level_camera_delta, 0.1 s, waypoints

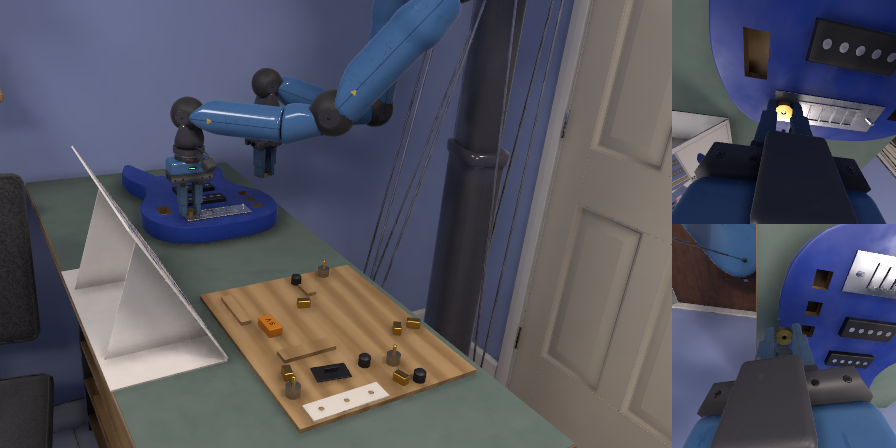R -143 542 1568, 0 100 0, -66 0 -75, 24. L -295 583 1381, 0 100 0, 87 0 49, 22. Base. Camera 652, 3 40 92, 100 -7 0

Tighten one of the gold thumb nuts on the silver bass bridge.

R500500499500500500486 L499499501500558500487 B500501500
